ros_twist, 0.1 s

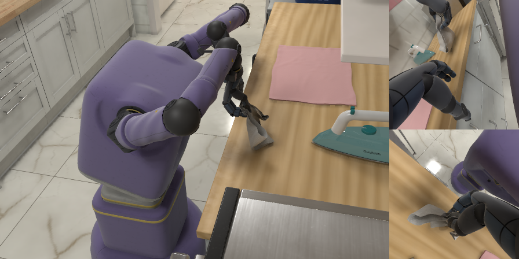R 487 -119 1007, 73 -3 -69, -69 2 -73, 0, tips 17 35 103, 26 48 105, 7 48 105. L 392 119 946, 7 8 -99, -69 73 1, 75, tips 17 5 106, 26 -86 107, 7 -86 107. Camera 656 -1144 1730, -25 76 -61, 96 27 -6

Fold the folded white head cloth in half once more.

right_twist: {linear: {x: -0.090, y: 0.000, z: -0.082}, angular: {x: 0.01, y: -0.18, z: 0.00}}
right_gripper: {position: 0.000}
right_thumb: {thumb_x: 0.000, thumb_y: 0.000, thumb_z: 0.000}
right_index: {index_x: 0.000, index_y: 0.000, index_z: 0.000}
right_middle: {middle_x: 0.000, middle_y: 0.000, middle_z: 0.000}
left_twist: {linear: {x: 0.000, y: 0.000, z: 0.000}, angular: {x: 0.00, y: 0.00, z: 0.00}}
left_gripper: {position: 0.075}
left_thumb: {thumb_x: 0.000, thumb_y: 0.000, thumb_z: 0.000}
left_index: {index_x: 0.000, index_y: 0.000, index_z: 0.000}
left_middle: {middle_x: 0.000, middle_y: 0.000, middle_z: 0.000}
